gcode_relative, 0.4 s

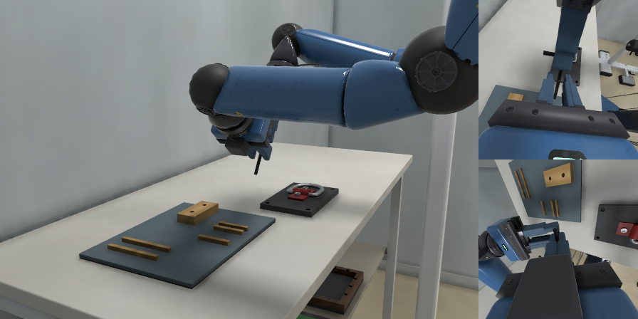R 567 -57 1010, 1 57 -82, 0 -82 -57, 5. L 568 -28 983, 0 -82 -58, -100 0 -1, 20. Camera 240 760 1159, 42 -88 -22, -91 -43 0

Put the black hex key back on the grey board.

T1 G91 G1 X0.0 Y0.0 Z0.0 A0.0 B0.0 C0.0 S0.0
T2 G91 G1 X-0.1 Y0.5 Z-0.1 A0.0 B0.0 C0.0 S0.0
